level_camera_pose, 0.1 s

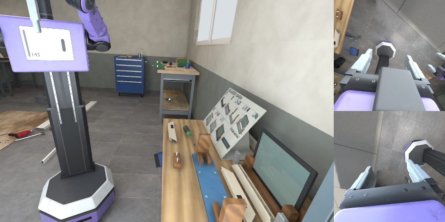R -728 167 384, 0 100 0, -44 0 90, 94. L -383 -27 446, 0 100 0, -90 0 -43, 94. Base. Camera 496, 2 37 93, 100 -5 0
R318542346500600500456500590094 L404493362500600500410500457094 B500500500

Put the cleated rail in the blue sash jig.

L405493362500600500410500457094 B548503569
